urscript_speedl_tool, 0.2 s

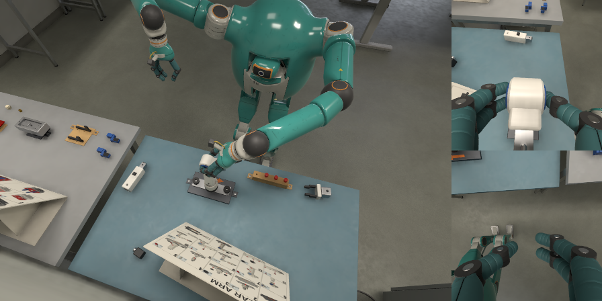R -237 664 753, 0 100 -2, -95 1 30, 24, tips 0 -21 146, 12 20 147, -12 20 147. L -70 740 407, -62 76 18, 29 1 96, 41, tips 0 29 145, 12 -30 146, -12 -30 146. Base. Camera 967, -1 85 52, 100 1 0

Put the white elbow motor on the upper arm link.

speedl(in_tool([0.000, 0.000, 0.000, 0.00, 0.00, 0.00]), a=5) # right
rq_move(207) # right
set_thumb([0.000, 0.000, 0.000]) # right
set_index([0.000, 0.000, 0.000]) # right
set_middle([0.000, 0.000, 0.000]) # right
speedl(in_tool([-0.027, -0.002, 0.030, 0.00, 0.00, 0.00]), a=5) # left
rq_move(201) # left
set_thumb([0.000, 0.000, 0.000]) # left
set_index([0.000, 0.000, 0.000]) # left
set_middle([0.000, 0.000, 0.000]) # left
set_base([0.000, 0.000, 0.00])
